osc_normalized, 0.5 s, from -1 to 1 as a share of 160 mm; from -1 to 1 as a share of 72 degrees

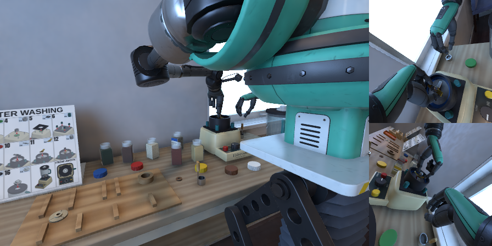R 539 -271 150, 12 24 -96, 42 87 26, 10, tips 15 35 124, 21 59 125, 4 60 125, -12 60 122, -27 62 109. L 526 -113 171, 0 0 -100, -77 64 0, 13, tips 15 -27 125, 15 -67 125, 6 -43 74, -10 -40 66, -21 -39 60. Base. Camera -214 372 343, 90 -36 -24, -38 -92 -3

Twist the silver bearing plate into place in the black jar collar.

[0.000, 0.000, 0.000, 0.000, 0.000, 0.000, 0.80, 0.000, 0.000, 0.000, 0.000, 0.000, 0.000, 0.000, 0.000, 0.000, 0.000, 0.000, 0.000, 0.000, 0.000, 0.000, 0.000, 0.001, -0.017, -0.001, 0.000, -0.092, 0.74, 0.000, 0.000, 0.000, 0.000, 0.000, 0.000, 0.000, 0.000, 0.000, 0.000, 0.000, 0.000, 0.000, 0.000, 0.000, 0.000, 0.000, 0.000]
